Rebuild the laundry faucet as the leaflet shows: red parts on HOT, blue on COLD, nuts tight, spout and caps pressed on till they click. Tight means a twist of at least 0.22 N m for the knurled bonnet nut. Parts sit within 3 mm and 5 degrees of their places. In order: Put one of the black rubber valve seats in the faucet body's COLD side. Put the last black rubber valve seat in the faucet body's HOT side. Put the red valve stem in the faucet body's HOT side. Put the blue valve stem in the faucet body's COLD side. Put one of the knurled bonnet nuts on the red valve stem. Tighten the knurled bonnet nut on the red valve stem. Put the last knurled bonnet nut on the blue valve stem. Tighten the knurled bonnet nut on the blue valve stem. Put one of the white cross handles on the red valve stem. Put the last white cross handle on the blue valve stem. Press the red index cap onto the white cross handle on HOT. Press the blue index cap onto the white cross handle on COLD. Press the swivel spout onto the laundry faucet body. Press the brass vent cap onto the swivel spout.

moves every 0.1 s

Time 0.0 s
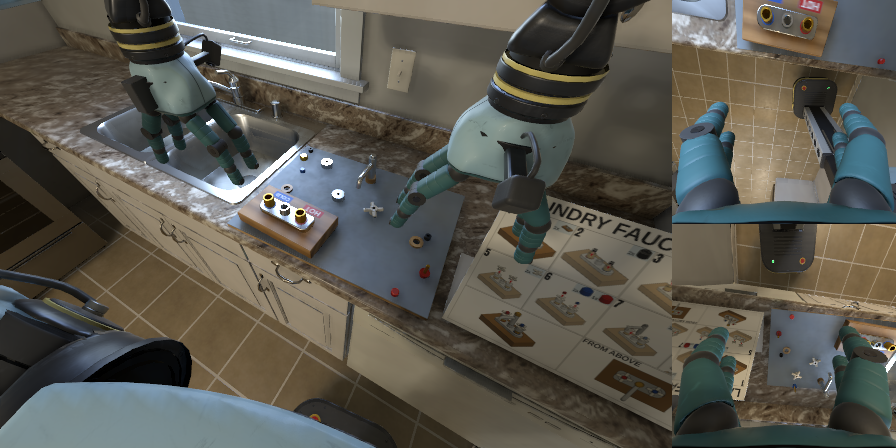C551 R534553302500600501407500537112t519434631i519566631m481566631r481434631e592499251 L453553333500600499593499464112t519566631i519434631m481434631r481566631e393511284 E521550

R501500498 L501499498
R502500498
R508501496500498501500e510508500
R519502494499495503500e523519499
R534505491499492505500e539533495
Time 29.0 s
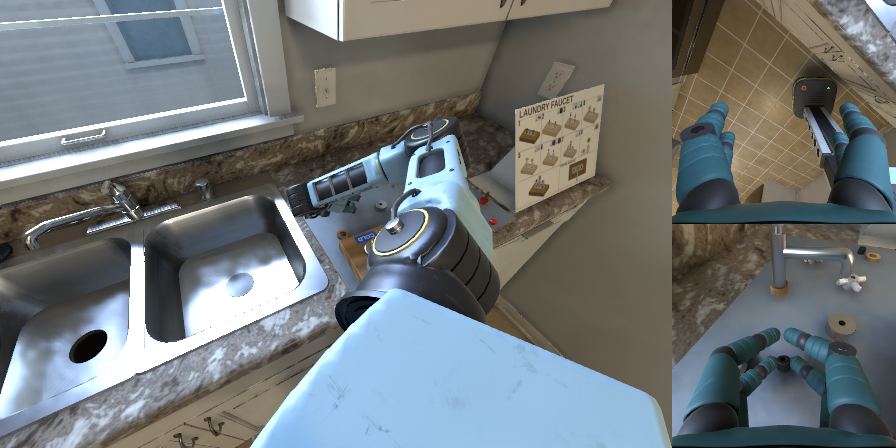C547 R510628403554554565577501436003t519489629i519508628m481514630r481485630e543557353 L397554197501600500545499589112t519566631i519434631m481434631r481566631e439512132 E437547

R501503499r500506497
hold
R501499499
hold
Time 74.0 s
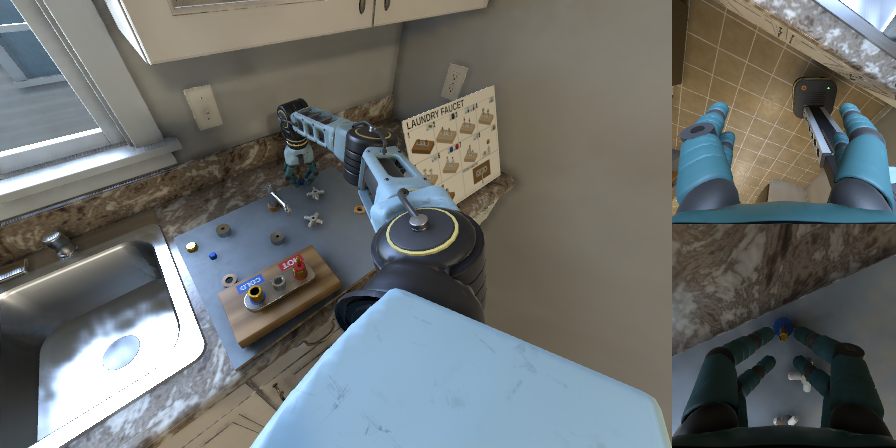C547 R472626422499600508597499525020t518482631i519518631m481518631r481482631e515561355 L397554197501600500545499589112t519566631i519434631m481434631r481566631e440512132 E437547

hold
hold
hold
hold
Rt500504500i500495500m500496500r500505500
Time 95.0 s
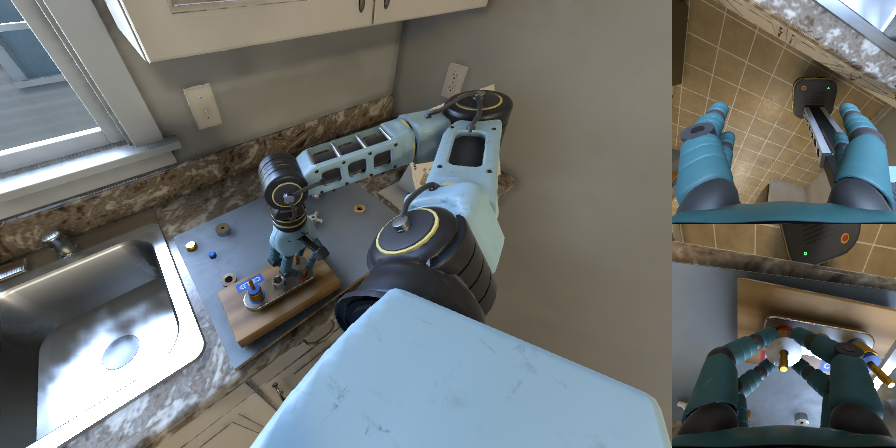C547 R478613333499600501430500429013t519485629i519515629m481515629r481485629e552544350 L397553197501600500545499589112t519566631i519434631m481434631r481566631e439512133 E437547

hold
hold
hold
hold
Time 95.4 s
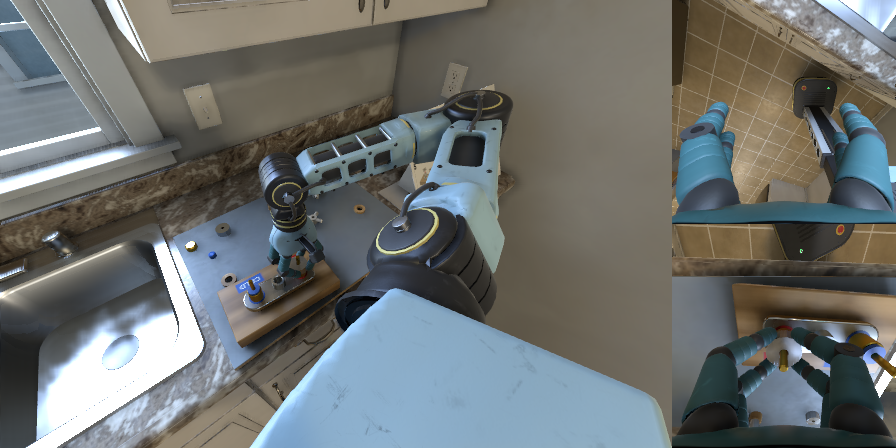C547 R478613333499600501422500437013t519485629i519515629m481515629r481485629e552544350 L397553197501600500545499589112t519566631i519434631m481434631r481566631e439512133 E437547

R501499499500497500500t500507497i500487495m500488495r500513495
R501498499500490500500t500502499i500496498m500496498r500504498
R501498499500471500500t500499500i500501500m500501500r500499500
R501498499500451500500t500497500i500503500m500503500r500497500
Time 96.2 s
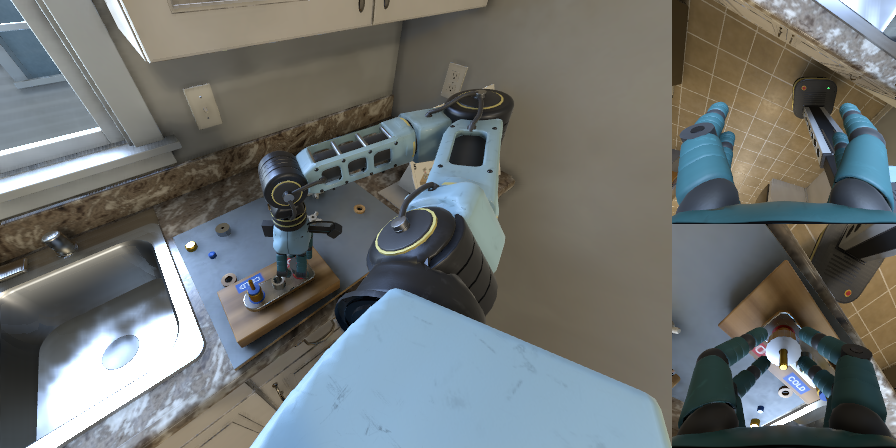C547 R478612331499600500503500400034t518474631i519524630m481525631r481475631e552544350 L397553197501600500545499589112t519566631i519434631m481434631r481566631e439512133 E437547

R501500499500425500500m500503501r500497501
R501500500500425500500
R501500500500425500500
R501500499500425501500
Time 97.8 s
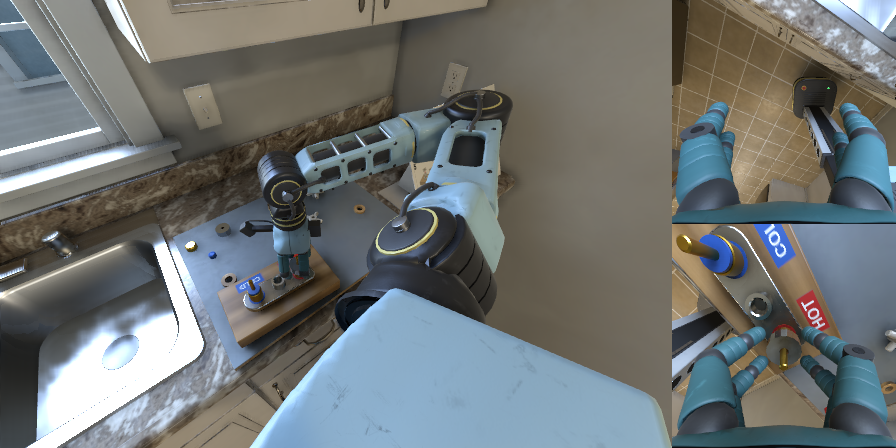C547 R480612333501600500485500599037t519473631i519526631m481527631r481473631e552544350 L397553197501600500545499589112t519566631i519434631m481434631r481566631e439512133 E437547

R501500499500425501500
R501500499500425501500t500504501i500497501m500496500r500504500
R501500499500425500500t500503500i500494499m500493499r500507498
R501500499500429500500t500503500i500497500m500497500r500503500
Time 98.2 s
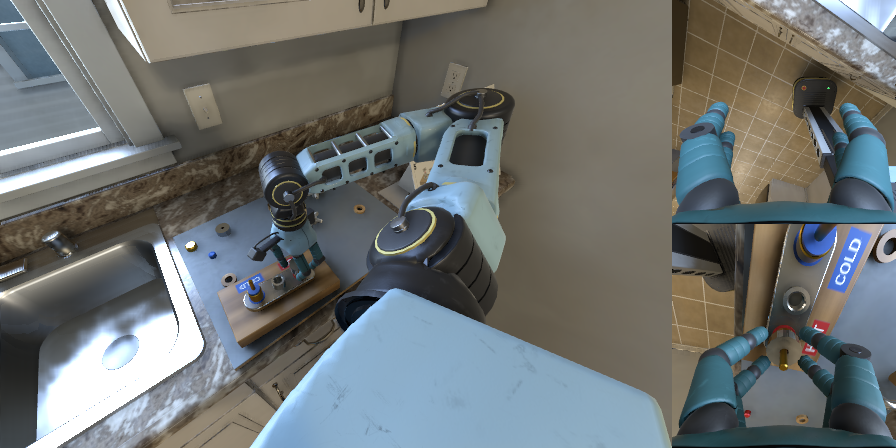C547 R479612333500600501424500565032t519476631i519524631m481524631r481476631e553544350 L397553197501600500545499589112t519566631i519434631m481434631r481566631e439512133 E437547

R501500499500447500500t500505499i500492498m500492498r500508498
Rt500501500i500501500m500501500r500499500
hold
Rt500504501i500497501m500497501r500503501
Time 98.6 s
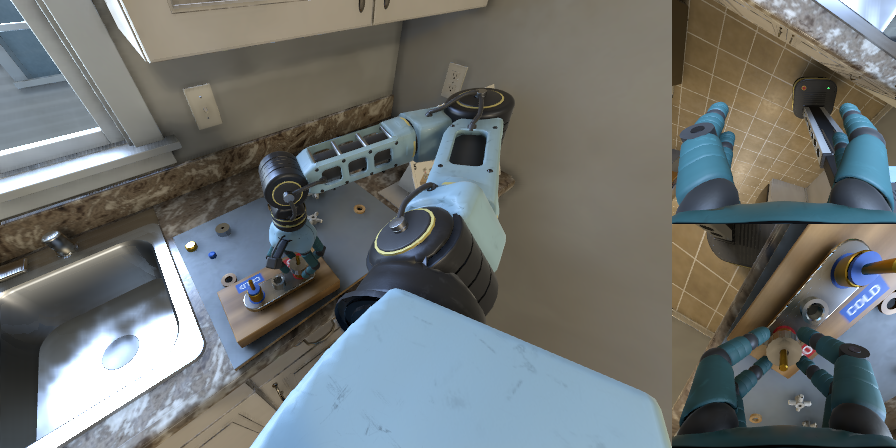C547 R479613333500600500403500525027t519478631i519521630m481521630r481479630e553544350 L397553197501600500545499589112t519566631i519434631m481434631r481566631e439512133 E437547

Rt500506501i500494501m500496501
Rt500505500i500496500
Rt500506500i500495500m500495500r500505500
Rt500503499i500496499m500495499r500504499
Rt500507497i500490496m500489496r500510496
Rt500510495i500485493m500484493r500516493
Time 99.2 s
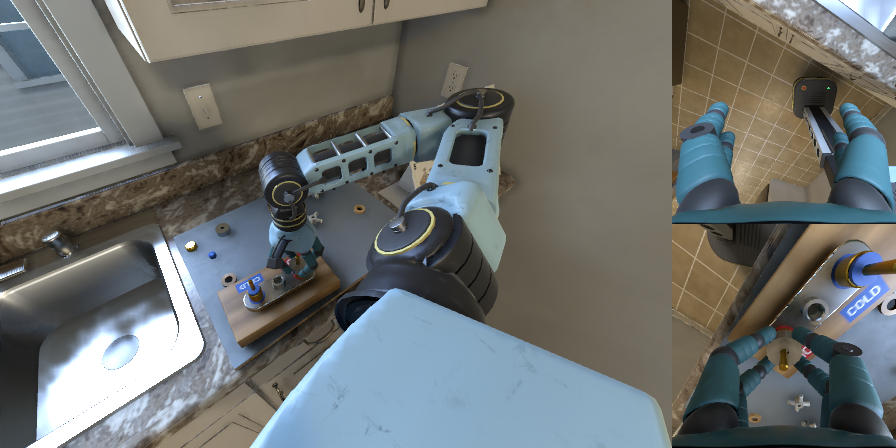C547 R479613333500600500403500525015t519485631i519516631m481517631r481483631e552544350 L397553197501600500545499589112t519566631i519434631m481434631r481566631e439512133 E437547

R500499500i500485494m500484493
R500499500500503500500
R501498500500523500500
R501498499500545500500i500487495
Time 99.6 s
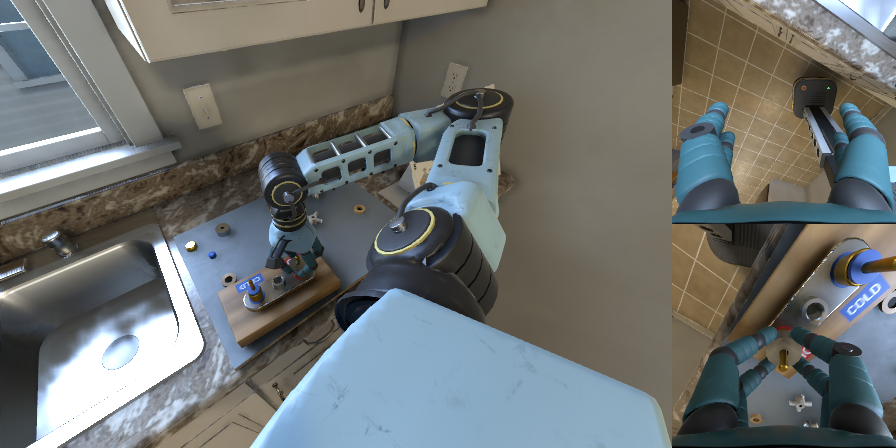C547 R479613333500600500405500530012t519486630i519514630m481516631r481484630e552544350 L397553197501600500545499589112t519566631i519434631m481434631r481566631e439512133 E437547

R501498499500563500500
R501498499500571500500t499510496i500485494m500483493r500516493
R501498499500574500500t499511496i500483493m500481492r500519492
R501498499500576500500t499513494i500481491m500479490r500521490
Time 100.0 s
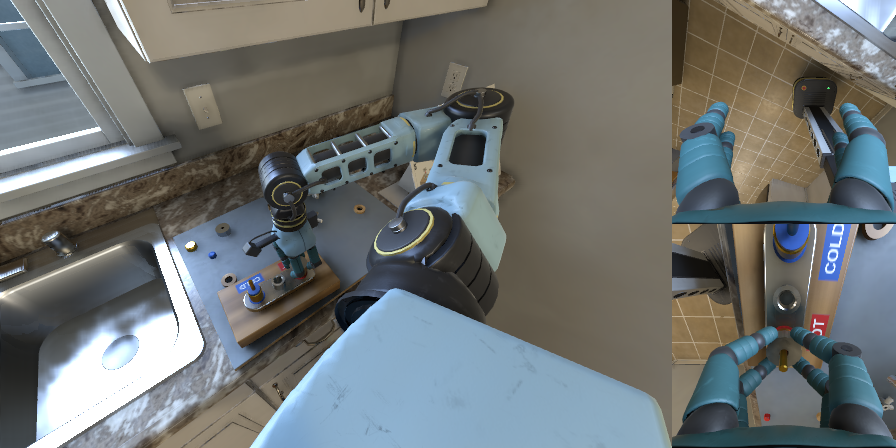C547 R479613333500600500439500579012t519486630i519514630m481516631r481484630e553543350 L397553197501600500545499589112t519566631i519434631m481434631r481566631e440512133 E437547

R501499499500576500500
R501499499500576500500t499512495i500481491r500520491
R501499499500576500500
R501499499500577500500
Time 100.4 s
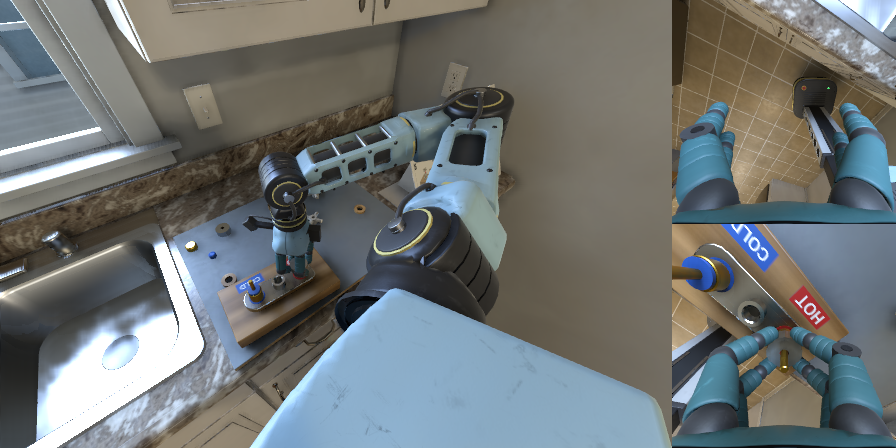C547 R480613332501600500526500597011t519487630i519514630m481516630r481485630e553543350 L397553197501600500545499589112t519566631i519434631m481434631r481566631e440512133 E437547

R501498499500577500500
R501498499500576500500e500505501
R501499499500576500500
R501499498500576500500
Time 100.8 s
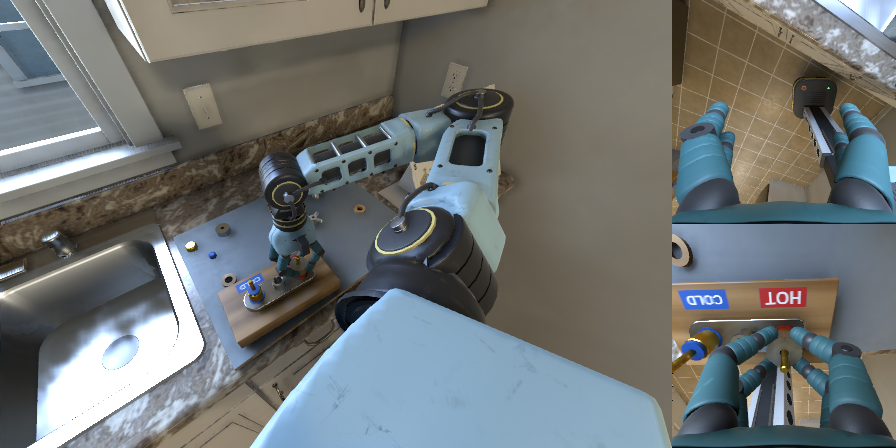C547 R480613331500600499589500546011t519486630i519514630m481516630r481485630e553544350 L397553197501600500545499589112t519566631i519434631m481434631r481566631e440512133 E437547

R501499498500576500500
R501499498500576500500
R501498498500576500500
R501498498500576500500
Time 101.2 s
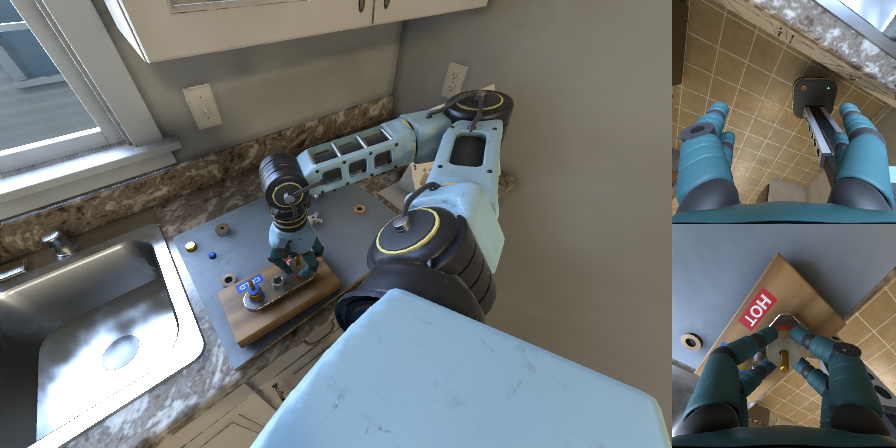C547 R479613331499600499594500466011t519486630i519514630m481516630r481485630e553544349 L397553197501600500545499589112t519566631i519434631m481434631r481566631e439512132 E437547

R501498498500576500500
R501499498500576500500
R501499498500576500500
R500499498500577500500
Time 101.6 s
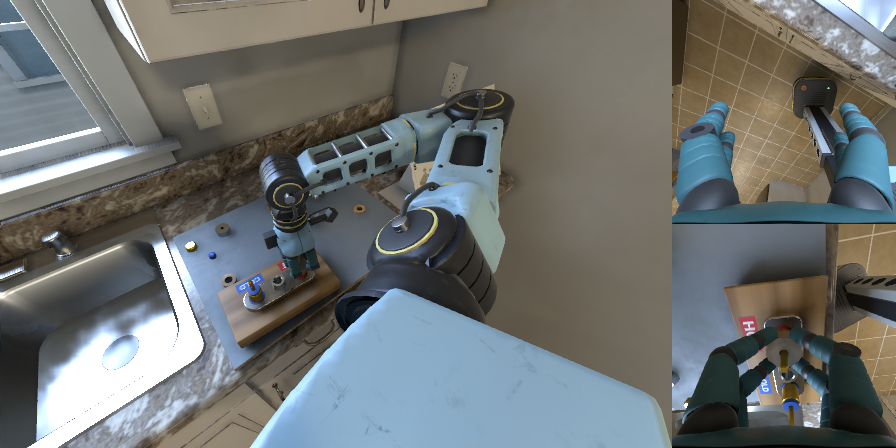C547 R478613331499600500539500408011t519486630i519514630m481516630r481485630e553544349 L397553197501600500545499589112t519566631i519434631m481434631r481566631e439512133 E437547

R500498499499577500500
R500498499499576500500
R500498499500576500500
R500498499500572500500
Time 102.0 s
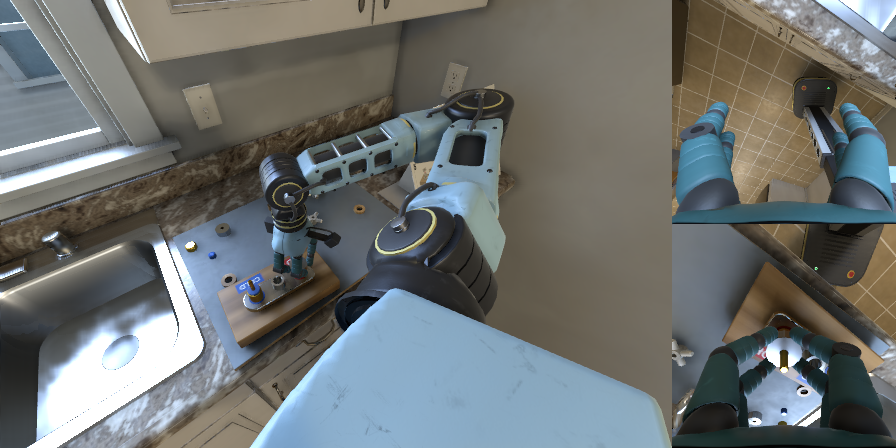C547 R478613332499600500468499405011t519487630i519514630m481516630r481485630e552544350 L397553197501600500545499589112t519566631i519434631m481434631r481566631e439512133 E437547

R500499499500554500500
hold
hold
hold
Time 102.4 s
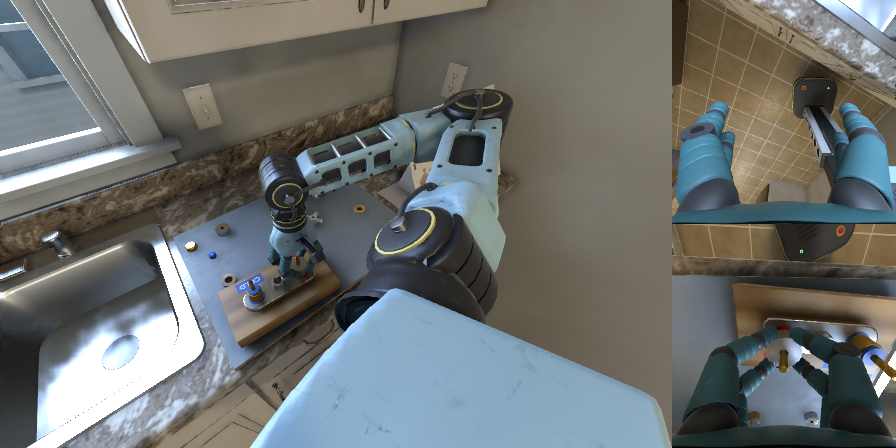C547 R478613333499600501422500437011t519486630i519513630m481516630r481485630e552544350 L397553197501600500545499589112t519566631i519434631m481434631r481566631e439512133 E437547

Rt499510496i500484493m500481492r500518492
Rt499512495i500482491m500479490r500520490
Rt499509497i500486494m500484493r500516493
R501498500500496500500t500503499i500495498m500494498r500505498
R500498500500489500500t500499500i500501500m500501500r500499500
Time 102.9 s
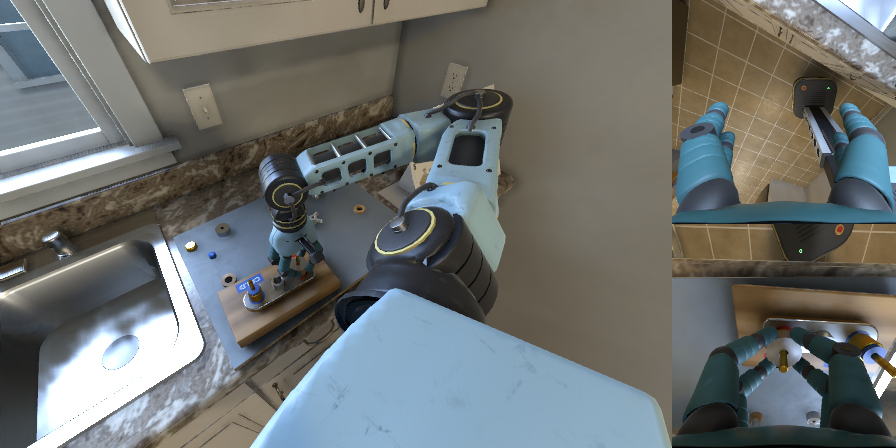C547 R478613333499600500422500437012t519486630i519514630m481516630r481484630e552544350 L397553197501600500545499589112t519566631i519434631m481434631r481566631e439512133 E437547

R500498500500471500500t500497500i500503500m500503500r500497500
R500499499500451500500t500495500i500504500m500505500r500496500
R501499499500436500500t499489500i500510500m500510500r500491500
R501500499500429500500t499488500i500511500m500508500
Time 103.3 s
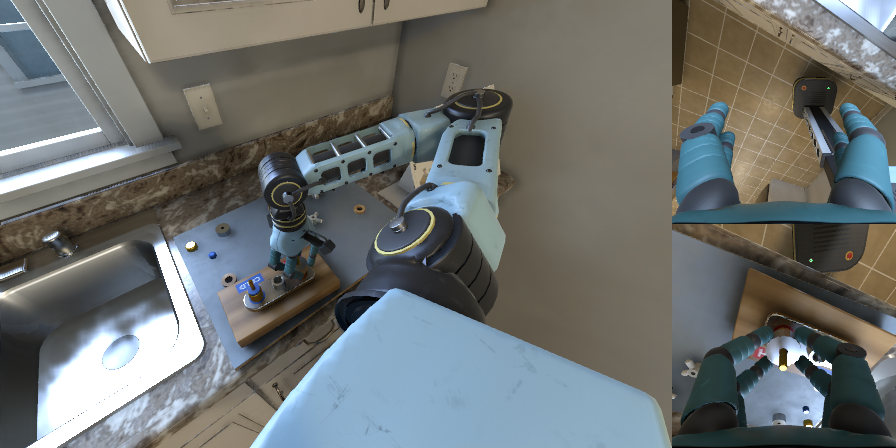C547 R478613332499600500455500411024t519479630i519520630m481521631r481479631e552544350 L397553197501600500545499589112t519566631i519434631m481434631r481566631e439512133 E437547

R501500499500426500500t499492500i500507500
R501500499500425500500t500498500r500498500
R502500499500425500500
R502500499500425500500e500502500
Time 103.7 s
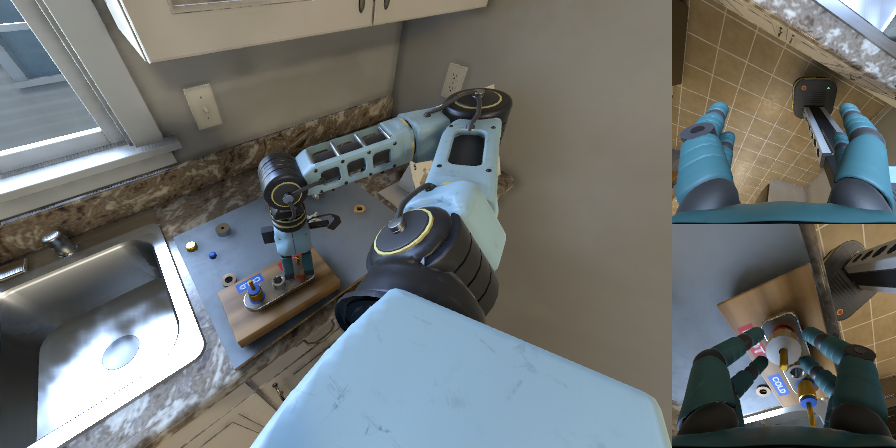C547 R478613331500600499533499405038t519472630i519527631m481527631r481474631e552544350 L397553197501600500545499589112t519566631i519434631m481434631r481566631e439512133 E437547

R501499499500425501500
R501499499500425501500
R501499499500425501500
R501499499501425500500
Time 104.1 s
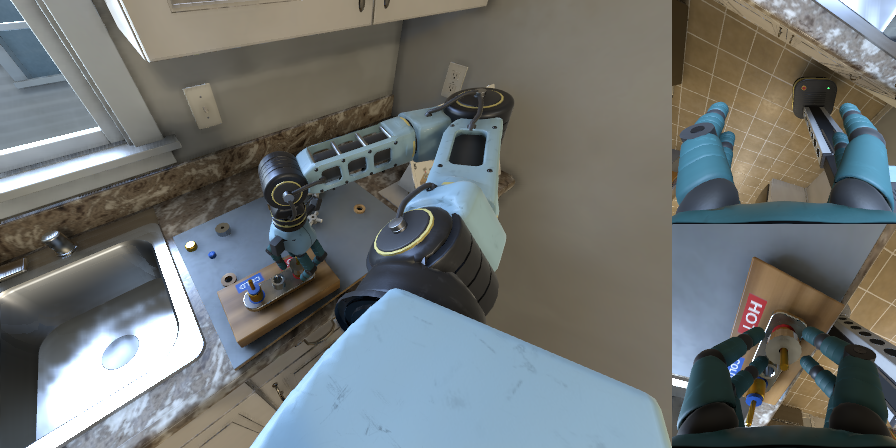C547 R479613331500600499591500459038t519473630i519527631m481527631r481474631e552543350 L397553197501600500545499589112t519566631i519434631m481434631r481566631e439512133 E437547

R501500499501425500500
R501500500500425500500
R501499500500425500500
R501499500500425501500
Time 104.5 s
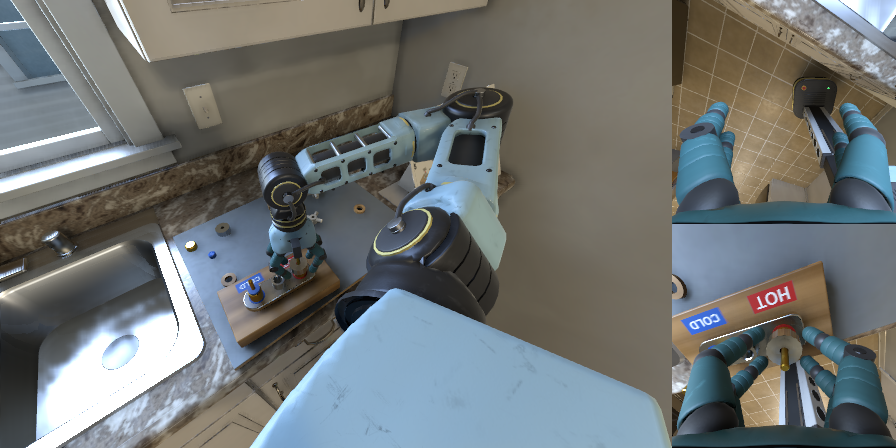C547 R480613331501600499596499529038t519473630i519527631m481527631r481474631e552543350 L397553197501600500545499589112t519566631i519434631m481434631r481566631e439512133 E437547

R501499500500425501500
R501499500500425500500
R500499500500425500500
R500499500500425500500e500503501
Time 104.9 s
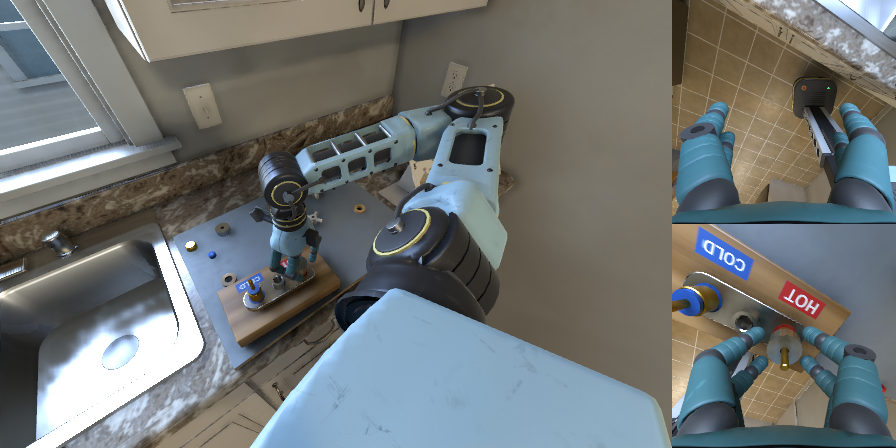C547 R480612332501600500536500593038t519473630i519527631m481527631r481474631e552543350 L397553197501600500545499589112t519566631i519434631m481434631r481566631e439512133 E437547

R500500500500425500500
R501500499500425500500
R501500499500425500500
R501500499500425500500t500504501i500496501m500496501r500503501
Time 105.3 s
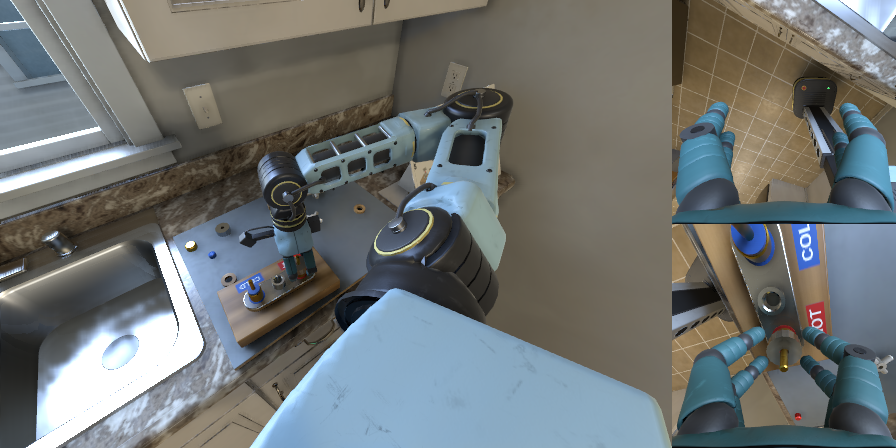C547 R480612333501600501466500594038t519473630i519527631m481527631r481474631e552544350 L397553197501600500545499589112t519566631i519434631m481434631r481566631e439512133 E437547

R501500500500425500500
R501500500500428500500t500501500i500499500m500498500r500502500
R501500500500447500500t500506498i500490497m500490497r500511497
Rt500501500i500499500m500499500r500501500
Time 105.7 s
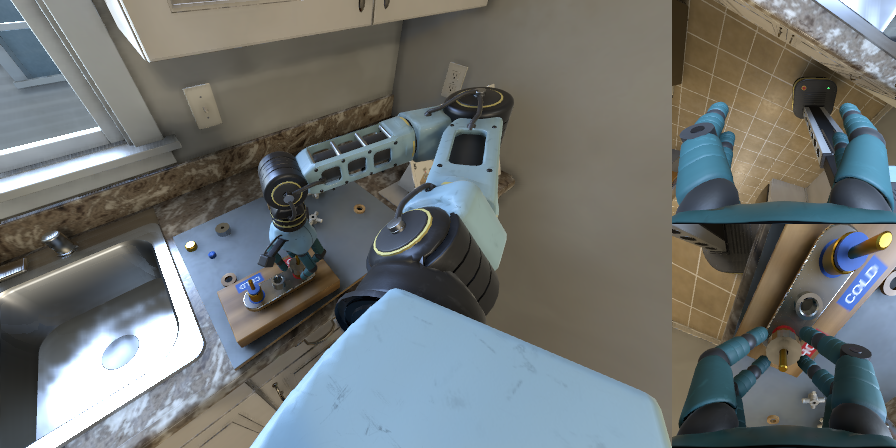C547 R479613333500600501406500535030t519477630i519523631m481522631r481478631e552543350 L397553197501600500545499589112t519566631i519434631m481434631r481566631e439512133 E437547

R501500499500487500500r500499500
Rt500503501i500498501m500497501r500503501
Rt500510500r500504500
Rt500505500i500495500m500495500r500505500
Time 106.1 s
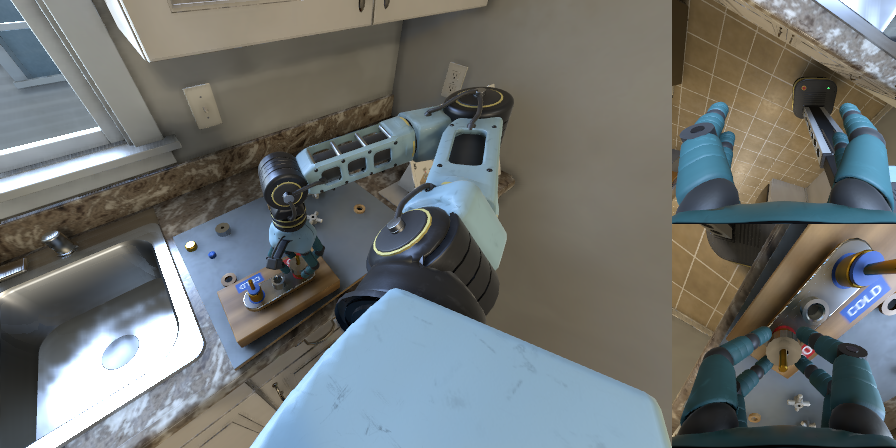C547 R479613333500600501403500524022t519482631i519520631m481519631r481481631e552543350 L397553197501600500545499589112t519566631i519434631m481434631r481566631e439512133 E437547

Rt500505500i500495500m500495500r500505500
R501499500500504500500t500499500i500495500m500500499r500499500
R501499499500523500500t500501499i500499499m500498499r500502499
R501500499500545500500t500507497i500491496m500489496r500510496
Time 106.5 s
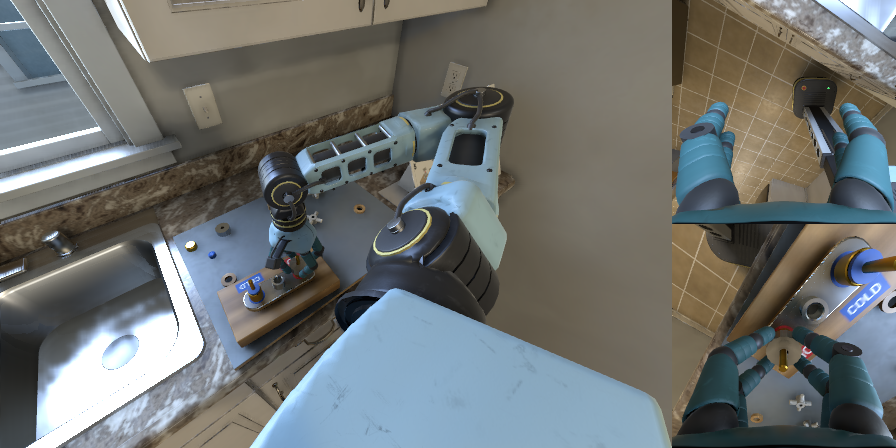C547 R479613333500600501405500530017t519483631i519516631m481518631r481482631e552543350 L397553197501600500545499589112t519566631i519434631m481434631r481566631e439512133 E437547

R501500499500563500500t500512496i500486494m500482494r500517494
R501500500500571500500t500511496i500485494m500482493r500517493
R501499500500574500500t500511496i500483493m500480492r500518493
R501499500500576500500t499512495i500481491m500479490r500520491e501504501
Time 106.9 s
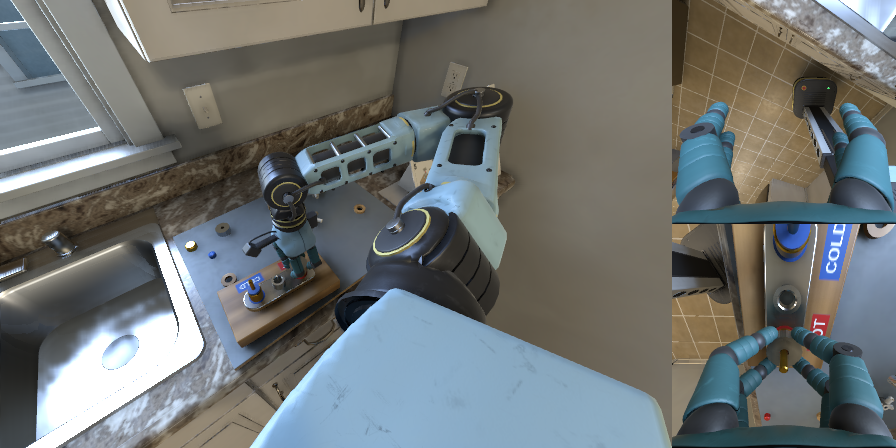C547 R480613333501600501447500585012t519486630i519515630m481516631r481485630e552543350 L397553197501600500545499589112t519566631i519434631m481434631r481566631e440512133 E437547

R501499500500576501500t499513495i500480491m500478490r500521491
R501499499500576501500
R501499499500576500500
R501499499500576500500
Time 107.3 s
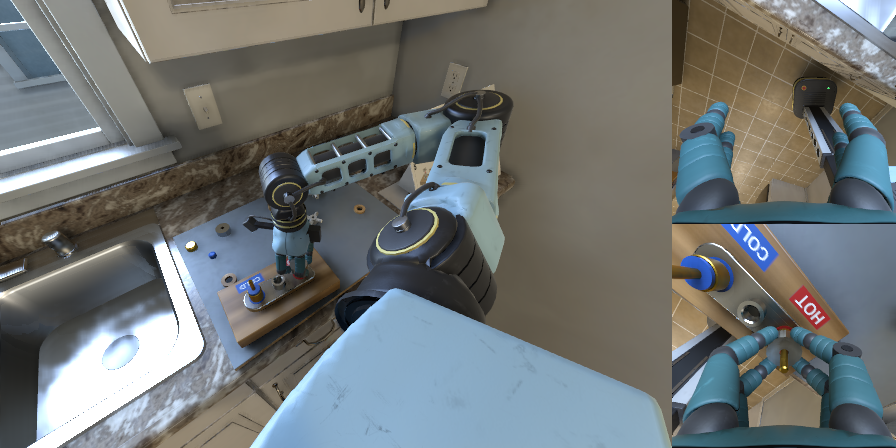C547 R480613332501600500526500597012t519486630i519514630m481515631r481485630e553544350 L397553197501600500545499589112t519566631i519434631m481434631r481566631e439512133 E437547

R501499499500576500500
R501499499500576500500
R501499499500576500500
R501499499500576500500
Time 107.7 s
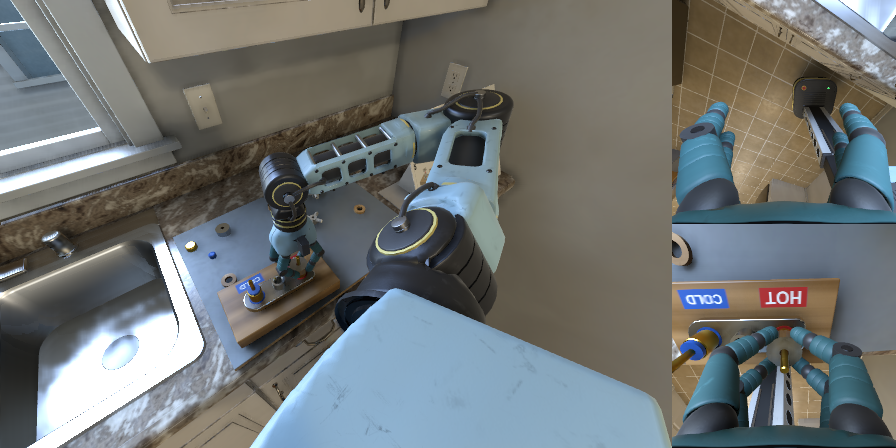C547 R480613331500600499589500546012t519486630i519514630m481515631r481485630e553544350 L397553197501600500545499589112t519566631i519434631m481434631r481566631e439512133 E437547

R501499499500576500500
R501499498500576500500
R501499498500576500500
R501499498500576499500
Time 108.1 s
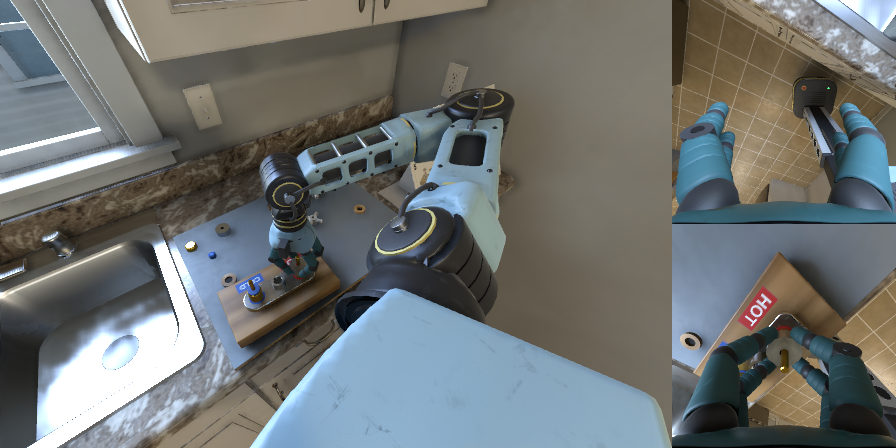C547 R479613331499600499597500476012t519486630i519514630m481515631r481485631e553544350 L397553197501600500545499589112t519566631i519434631m481434631r481566631e439512133 E437547

R501499499500576499500
R501500499500576499500
R501500498500576500500
R501499498500576500500
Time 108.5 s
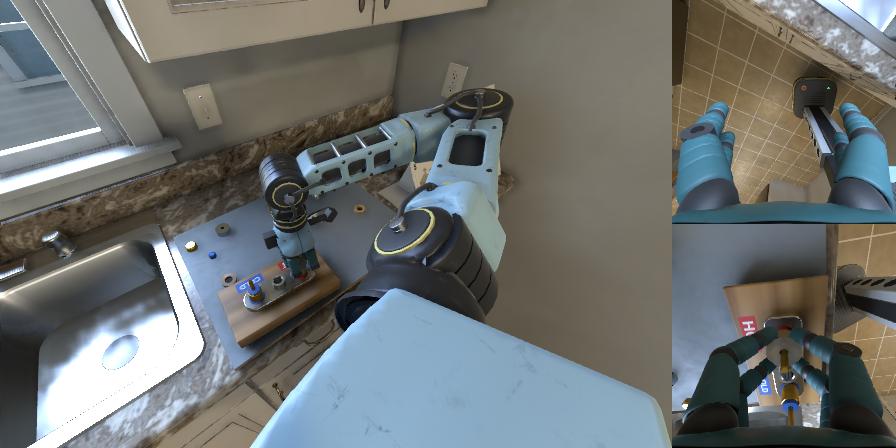C547 R478613331499600499539500408012t519486630i519514630m481515631r481485631e552544350 L397553197501600500545499589112t519566631i519434631m481434631r481566631e439512133 E437547

R500499498500576500500
R500499499500577500500
R500499499500577500500
R500499499500573500500
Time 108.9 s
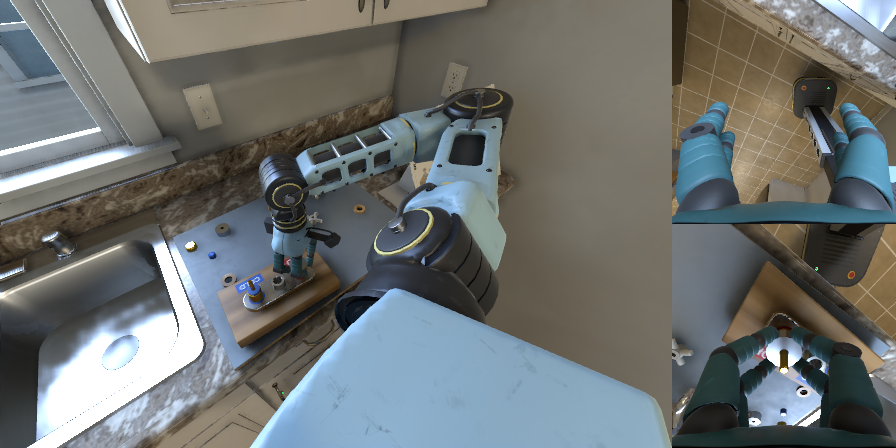C547 R478613332499600500459500409012t519486630i519514630m481515631r481485631e552544350 L397553197501600500545499589112t519566631i519434631m481434631r481566631e439512133 E437547

R500499499500553500500
R500499499500531500500
hold
hold
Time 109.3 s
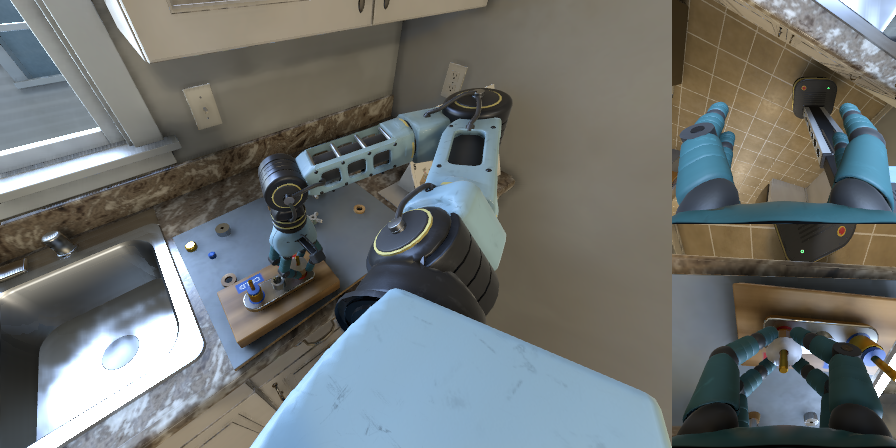C547 R478613332499600501423500437012t519486630i519514630m481515631r481485631e552544350 L397553197501600500545499589112t519566631i519434631m481434631r481566631e439512133 E437547

hold
Rt499511495i500483493m500481491r500519491
R501499499500499500500t499509496i500487494m500484493r500515493
R501499499500496500500t500503499i500495498m500495498r500505498
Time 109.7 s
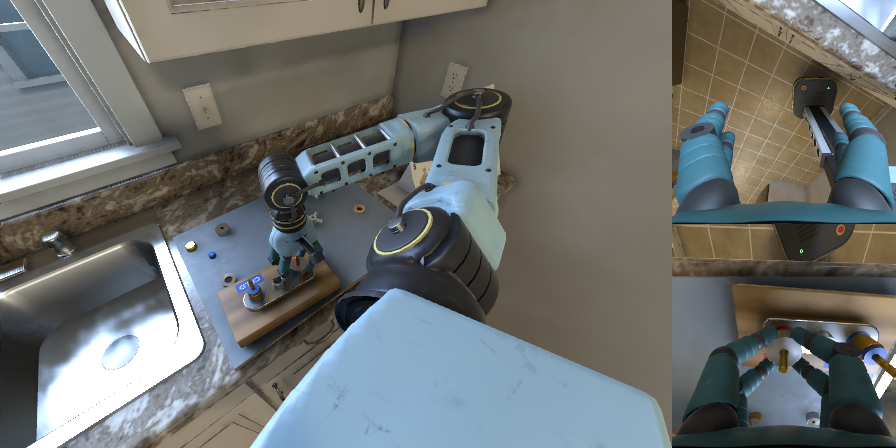C547 R478613333499600501422500437012t519486630i519514630m481515631r481485631e552544350 L397553197501600500545499589112t519566631i519434631m481434631r481566631e439512133 E437547

R501499499500489500500t500499500i500501500m500501500r500499500
R501499499500471500500t500497500i500503500m500503500r500497500e500502500
R501499500500451500500t500495500i500504500m500505500r500496500
R501499500500436500500t499489500i500511500m500511500r500490500
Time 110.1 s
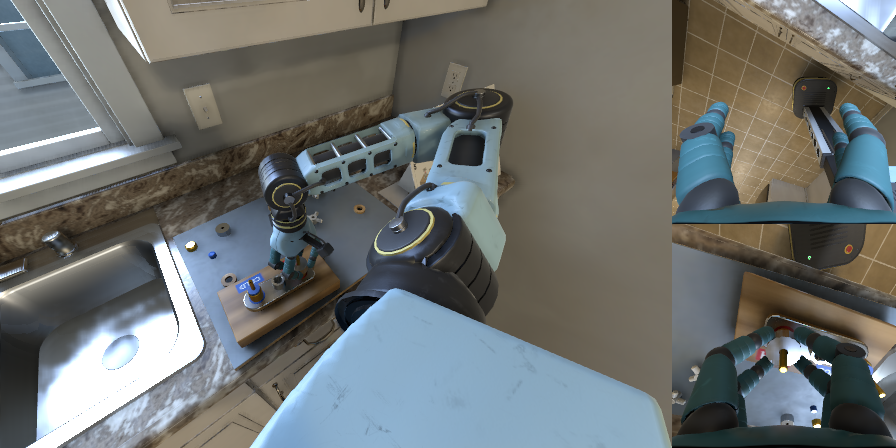C547 R478613332499600500447500415021t519481630i519519630m481520631r481480631e552544350 L397553197501600500545499589112t519566631i519434631m481434631r481566631e439512133 E437547

R501500500500429500500t499488500i500511500m500511500r500490500
R501500499500426500500t499493500i500506500m500506500r500494500
R501500499500425500500t500499500m500501500r500499500
R501500499500425500500
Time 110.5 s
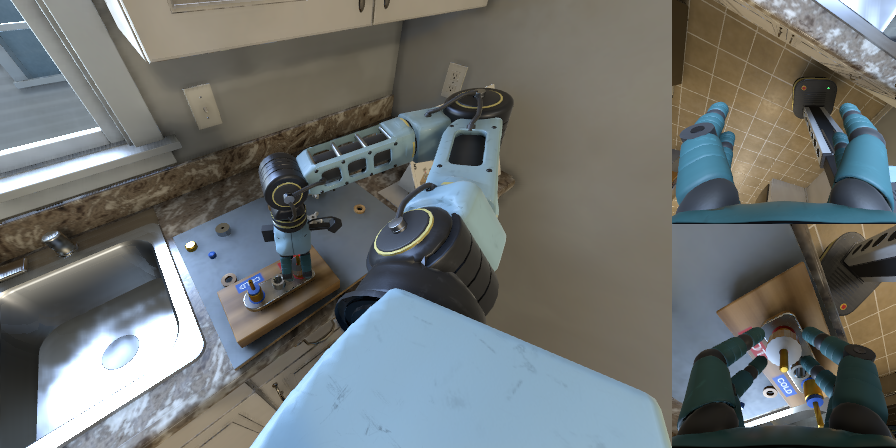C547 R478613331499600500524500403038t518473631i519527631m481527631r481473631e552544350 L397553197501600500545499589112t519566631i519434631m481434631r481566631e439512133 E437547

R501499499500425500500
R501499499500425500500
R500499499500425500500
R500499499500425500500
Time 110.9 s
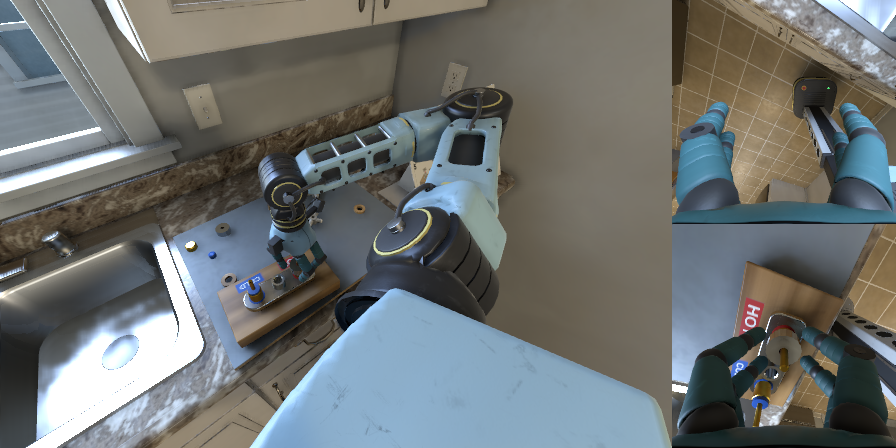C547 R479613331500600499587499451037t519474631i519527631m481527631r481473631e552543350 L397553197501600500545499589112t519566631i519434631m481434631r481566631e439512133 E437547

R501500499500425500500e501503501
R501500499500425501500
R501500500500425501500
R501500500500425501500
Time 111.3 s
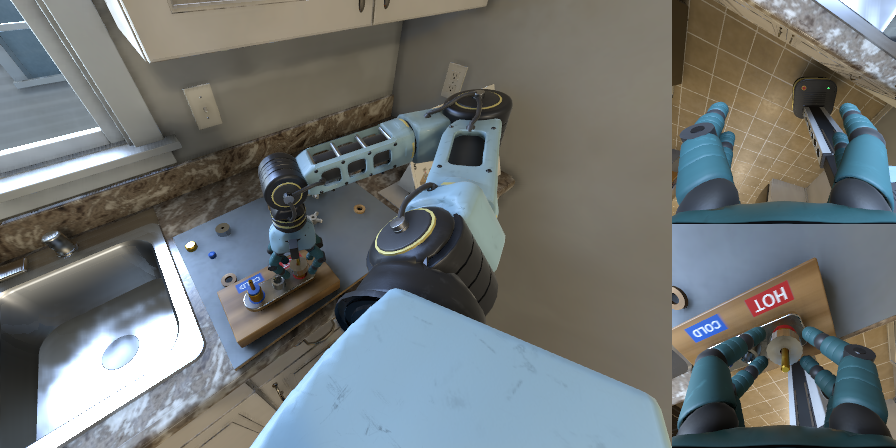C547 R480613331500600499596500529037t519474631i519527631m481527631r481473631e552544350 L397553197501600500545499589112t519566631i519434631m481434631r481566631e439512133 E437547

R501500500500425500500
R501500500500424500500
R501499500500424500500
R501499499500425500500
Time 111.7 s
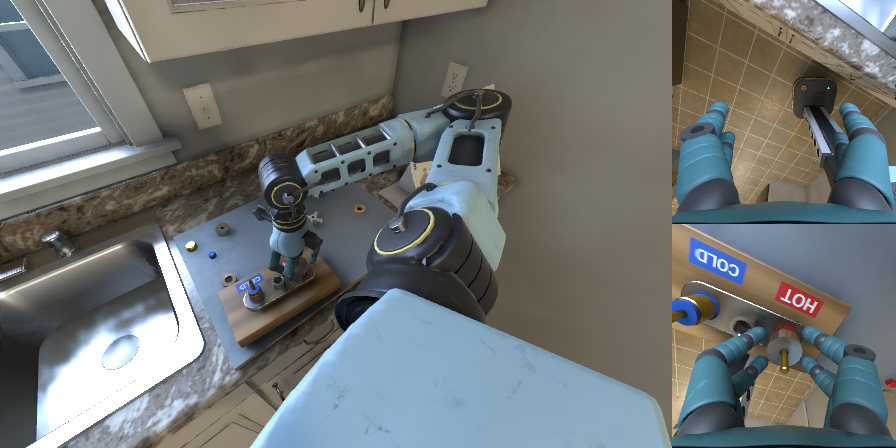C547 R480613332501600500544500590037t519474631i519527631m481527631r481473631e552544350 L397553197501600500545499589112t519566631i519434631m481434631r481566631e439512133 E437547

R501499499500425501500
R501499499500425501500
R501499499500425500500
R501499499500425500500
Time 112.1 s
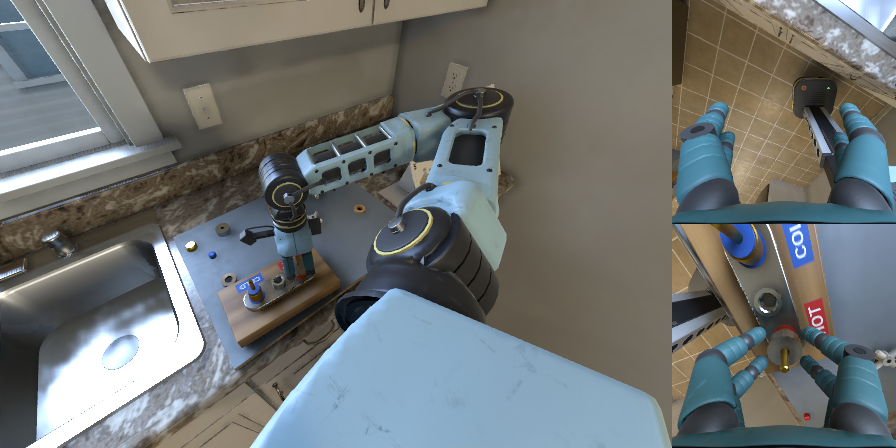C547 R480613333501600500465500594037t519474631i519527631m481527631r481473631e552543350 L397553197501600500545499589112t519566631i519434631m481434631r481566631e439512133 E437547

R501499500500425500500t500503500i500496500m500496500r500503500
R500499500500425500500i500495500m500494499r500506499
R501499500500429500500i500497500m500497500r500503500
R501500500500447500500t500504499i500494498m500493498r500508498
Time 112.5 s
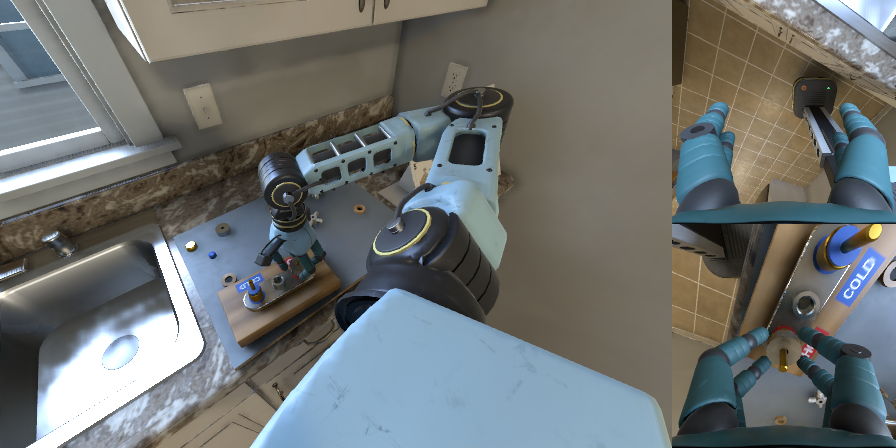C547 R479613333500600501409500540030t519477630i519523630m481522631r481477631e552543350 L397553197501600500545499589112t519566631i519434631m481434631r481566631e439512133 E437547

Rt500499500i500500501m500501500r500500501
Rt500504499i500493498m500493498r500507498
Rt500504501i500497501m500497501r500503501
Rt500509501m500493501
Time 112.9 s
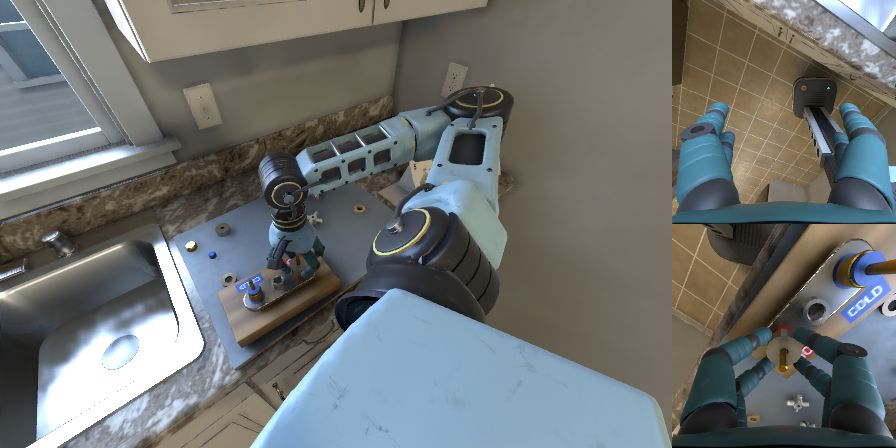C547 R479613333500600501403500523021t519481630i519518630m481518630r481482630e552543350 L397553197501600500545499589112t519566631i519434631m481434631r481566631e439512133 E437547

Rt500503501i500498501m500498501r500498501
Rt500502500i500497500m500502500
R501499499500503500500t500499500i500496500m500503500
R501500499500521500500t500506498i500494498m500491497r500509497
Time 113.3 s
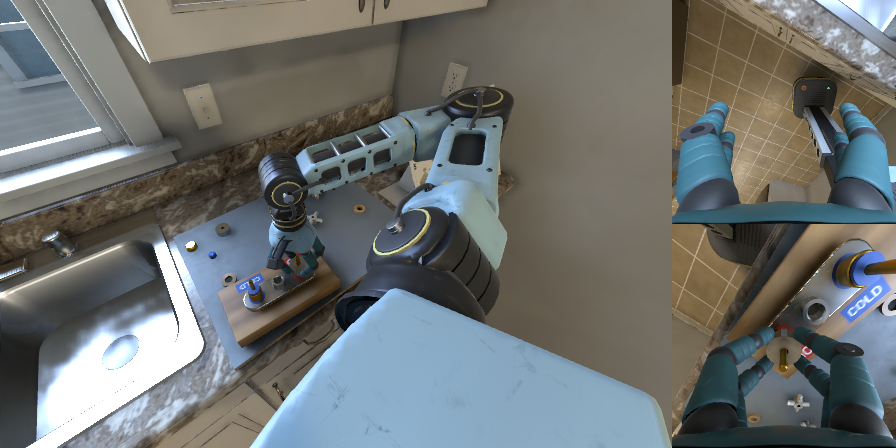C547 R479613333500600501403500525018t519483631i519517631m481519631r481481631e552543350 L397553197501600500545499589112t519566631i519434631m481434631r481566631e439512133 E437547

R501500499500542500500t500511496i500487495m500484495r500516495e500505501
R501500499500559500500i500488495
R501500500500567500500t500510497i500487495m500485495r500514495
R501500499500570500500t500511496i500485494m500483493r500516494
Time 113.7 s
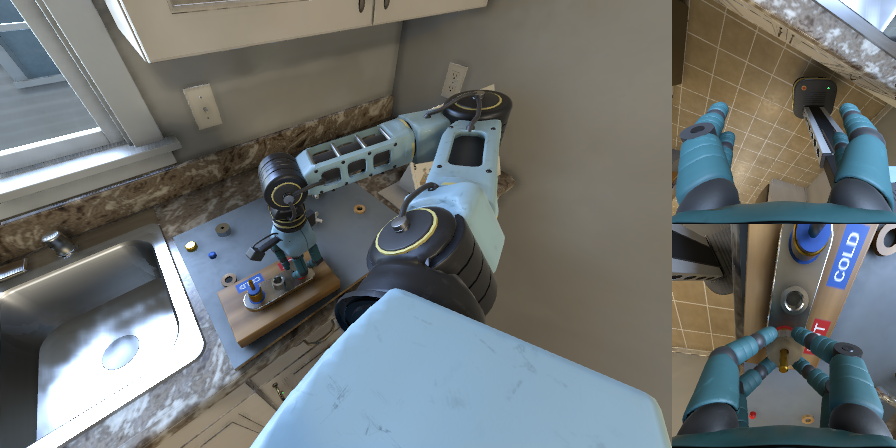C547 R479613333501600500435500576013t519486630i519515630m481516631r481485630e552544350 L397553197501600500545499589112t519566631i519434631m481434631r481566631e439512133 E437547

R501500500500571500500t500512495i500483492m500480491r500518492
R501500500500571500500t499513494i500481491m500478490r500520491
R501500500500571500500
R501500499500571500500
